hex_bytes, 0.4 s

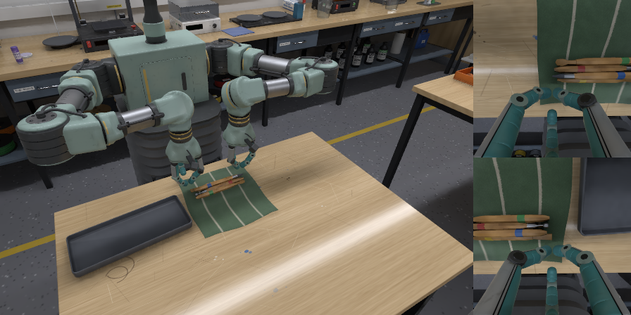R -146 590 660, 0 100 0, -100 0 6, 24, tips 0 -10 146, 9 5 147, -35 20 147. L 6 589 735, 0 100 0, -55 0 -83, 24, tips 0 10 147, 9 -5 147, -34 -20 147. Base. Camera 628, 0 61 79, 100 0 0

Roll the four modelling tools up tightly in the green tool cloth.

80C7F8874800800800D5A8008008008008008008008008007FD80087A800800800D5D800800800800800800800800800800800800
